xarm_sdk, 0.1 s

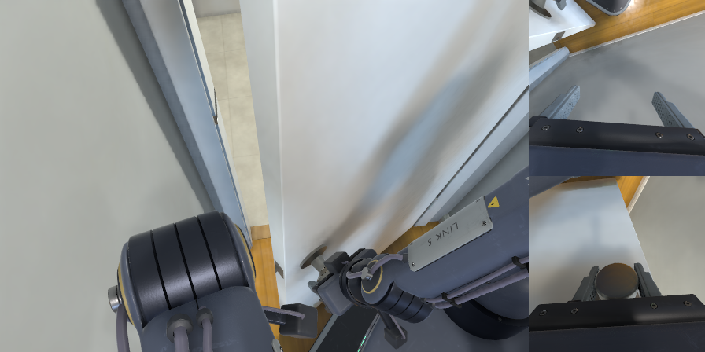R 292 8 910, 40 -5 -91, 25 97 5, 51. L 355 200 1117, 8 12 -99, -40 91 8, 110. Camera 253 180 1555, 36 -37 -86, -79 -62 -6
right.set_servo_cartesian([291.5, 7.8, 910.2, 176.7, 23.7, 164.1])
right.set_gripper_position(394)
left.set_servo_cartesian([355.3, 200.4, 1117.1, 175.3, 6.9, -156.8])
left.set_gripper_position(850)

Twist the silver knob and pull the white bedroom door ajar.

right.set_servo_cartesian([290.1, 3.6, 914.7, 177.3, 24.2, 163.8])
right.set_gripper_position(704)
left.set_servo_cartesian([354.7, 199.3, 1117.7, 175.3, 7.0, -156.8])
